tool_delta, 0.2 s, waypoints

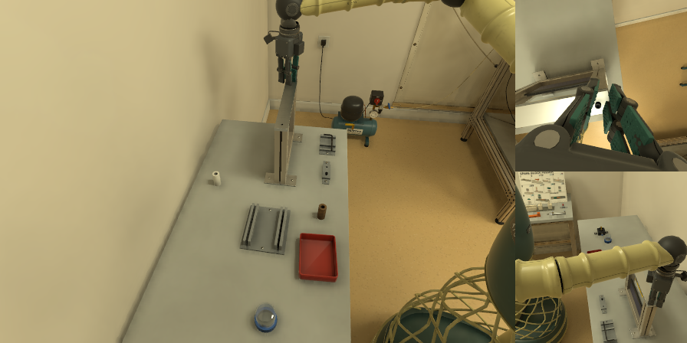R 86 540 1002, 0 100 0, 63 0 78, 18. Base. Camera 799, -2 71 71, 100 3 0

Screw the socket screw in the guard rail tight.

R500500500500500500484 B500500500
